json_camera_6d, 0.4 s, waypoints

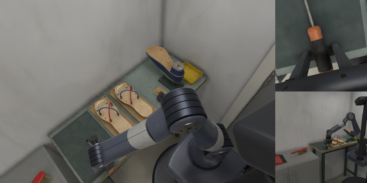R -140 317 839, -5 45 89, 72 -61 35, 50. Base. Camera 884, -7 -55 -83
{"arm": {"position": [-0.140, 0.317, 0.839], "rotation": [-0.695, -0.658, 0.290, 0.717, -0.605, 0.346], "gripper": 0.050}, "base": [0.000, 0.000, 0.000]}

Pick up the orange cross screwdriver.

{"arm": {"position": [-0.141, 0.313, 0.837], "rotation": [-0.635, -0.772, -0.029, 0.717, -0.603, 0.349], "gripper": 0.050}, "base": [0.000, 0.000, 0.000]}
